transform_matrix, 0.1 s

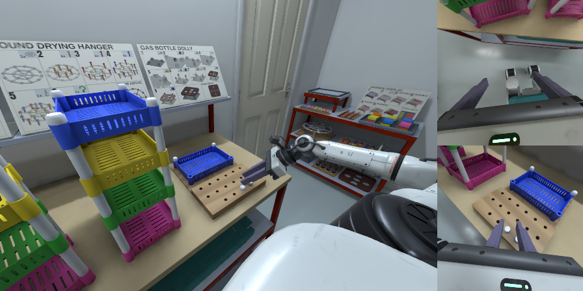R 360 -524 90, 65 29 -70, 41 -91 0, 34. L 281 117 232, 0 0 -100, 0 -100 0, 128. Base. Head -51 30. Camera 127 -70 530, 55 -67 -50, -77 -63 0
right matrix: 0.639 0.412 0.649 0.360 0.290 -0.911 0.292 -0.524 0.712 0.001 -0.702 0.090; gripper: 0.034
left matrix: 1.000 0.001 -0.001 0.281 0.001 -1.000 -0.001 0.117 -0.001 0.001 -1.000 0.232; gripper: 0.128
base: 0.000 0.000 0.000
head: -0.884 0.523

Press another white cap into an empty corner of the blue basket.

right matrix: 0.631 0.451 0.631 0.336 0.321 -0.893 0.316 -0.530 0.706 0.003 -0.708 0.083
left matrix: 1.000 0.000 0.000 0.281 0.000 -1.000 -0.001 0.117 0.000 0.001 -1.000 0.232
